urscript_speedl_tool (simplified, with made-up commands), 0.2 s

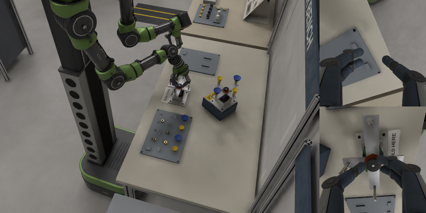R 122 1257 1231, 0 100 0, -96 0 29, 24, tips 0 -22 144, 12 16 145, -12 22 146. L 99 1254 1576, 0 100 0, -67 0 75, 36, tips 0 27 145, 12 -26 147, -12 -26 146. Base. Camera 1374, 1 76 65, 100 -1 0

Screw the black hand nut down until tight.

right: speedl(in_tool([0.002, -0.002, -0.007, -0.01, 0.01, -0.09]), a=5)
right: rq_move(212)
right: set_thumb([0.000, 0.011, 0.000])
right: set_index([0.000, -0.011, 0.000])
right: set_middle([0.000, 0.000, 0.000])
left: speedl(in_tool([0.000, 0.000, 0.000, 0.00, 0.00, 0.00]), a=5)
left: rq_move(183)
left: set_thumb([0.000, 0.000, 0.000])
left: set_index([0.000, 0.000, 0.000])
left: set_middle([0.000, 0.000, 0.000])
set_base([0.000, 0.000, 0.00])
